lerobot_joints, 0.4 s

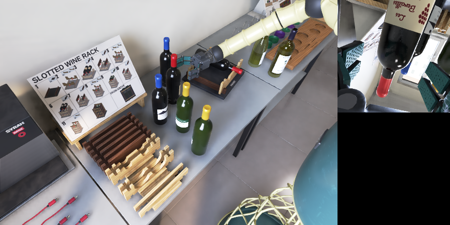R joints 88 47 49 81 40 -58 39, 817 -192 990, 21 98 0, -98 21 0, 100. Torso joints 797. Base. Camera 276 491 1708, 43 -46 -77, -73 -68 0
{"j1.pos": 88.2, "j2.pos": 46.5, "j3.pos": 49.0, "j4.pos": 81.1, "j5.pos": 39.6, "j6.pos": -58.4, "j7.pos": 38.5, "grip.pos": 90, "t1.pos": 796.5, "forward.pos": 0.0, "left.pos": 0.0, "turn_left.pos": 0.0}

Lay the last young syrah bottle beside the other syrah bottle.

{"j1.pos": 83.8, "j2.pos": 42.2, "j3.pos": 50.7, "j4.pos": 77.8, "j5.pos": 41.8, "j6.pos": -57.7, "j7.pos": 35.7, "grip.pos": 90, "t1.pos": 796.5, "forward.pos": -0.1, "left.pos": 0.0, "turn_left.pos": 0.0}
